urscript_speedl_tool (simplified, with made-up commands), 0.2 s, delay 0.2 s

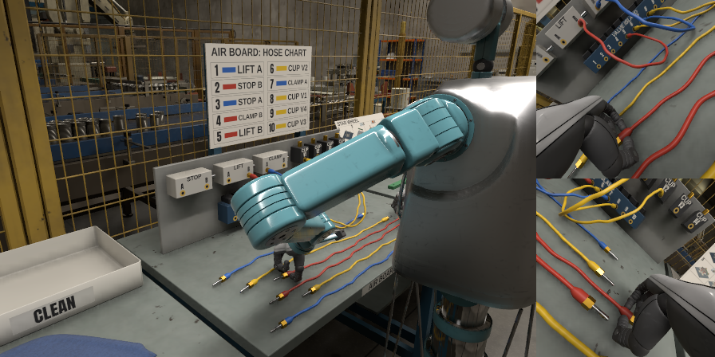R 488 546 1253, 0 100 0, -69 0 73, 4, tips 18 33 106, 18 60 107, 6 43 68. L 51 546 862, 0 100 0, 62 0 -78, 4, tips 18 -33 106, 18 -60 107, 6 -43 68. Base. Camera 541, 0 30 95, 100 0 0

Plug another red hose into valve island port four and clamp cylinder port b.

right: speedl(in_tool([0.006, 0.005, -0.135, 0.01, 0.00, -0.17]), a=5)
right: rq_move(253)
right: set_thumb([0.007, 0.041, -0.026])
right: set_index([0.005, -0.027, -0.020])
right: set_middle([0.000, 0.000, -0.005])
left: speedl(in_tool([0.003, -0.013, -0.128, 0.03, 0.02, 0.16]), a=5)
left: rq_move(254)
left: set_thumb([0.007, -0.046, -0.026])
left: set_index([0.007, 0.040, -0.029])
left: set_middle([0.000, 0.000, -0.005])
set_base([0.000, 0.000, 0.00])
